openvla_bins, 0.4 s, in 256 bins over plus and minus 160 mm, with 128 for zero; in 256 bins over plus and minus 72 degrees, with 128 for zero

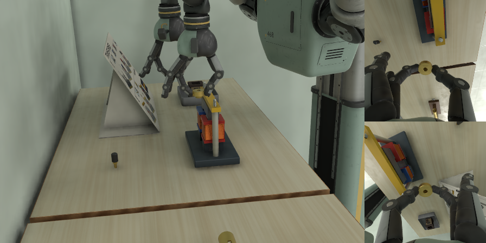R -25 -141 1239, 5 94 34, -99 -1 17, 22, tips 0 -20 144, 23 83 143, 0 19 146, -23 80 145. L 39 -75 1068, 4 93 36, 99 2 -17, 22, tips 0 21 143, 23 -78 145, 0 -19 146, -23 -77 145. Base. Camera 517, -5 -94 -34

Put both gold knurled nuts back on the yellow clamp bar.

180 123 150 128 122 126 14 128 128 128 128 128 128 128 128 128 128 128 128 155 116 157 128 135 130 15 128 128 128 128 128 128 128 128 128 128 128 128 128 128 128
